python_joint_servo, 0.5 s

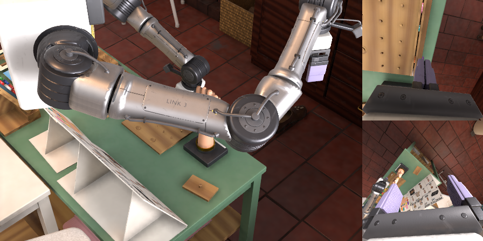R joints 75 21 -56 84 71 -115 54, 590 -122 559, 0 0 -100, 0 -100 0, 94. L joints 24 42 -66 88 40 -81 -9, 357 311 89, -16 23 -96, 82 57 0, 1. Torso joints 621. Camera 157 -1082 1350, 9 71 -69, 99 -14 -2
right.servo_j([1.306, 0.369, -0.980, 1.460, 1.239, -2.014, 0.941])
right.gripper.move(0.094)
left.servo_j([0.411, 0.730, -1.145, 1.536, 0.697, -1.422, -0.152])
left.gripper.move(0.001)
torso.move(0.621)

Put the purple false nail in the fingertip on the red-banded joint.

right.servo_j([1.305, 0.370, -0.980, 1.461, 1.239, -2.014, 0.941])
left.servo_j([0.648, 0.544, -1.156, 1.436, 0.771, -1.725, -0.156])
left.gripper.move(0.000)
